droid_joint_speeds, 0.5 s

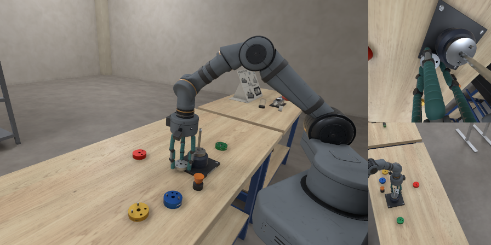R joints 46 -85 44 87 -16 57 26, 501 158 886, 1 0 -100, -3 -100 0, 56. Torso joints 748. Base. Camera -79 516 1323, 79 -49 -36, -50 -86 7

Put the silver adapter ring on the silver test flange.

[-0.20, 0.19, -0.34, -0.07, -0.14, 0.49, -0.41, 0.63, 0.000, 0.000, 0.000, 0.000]
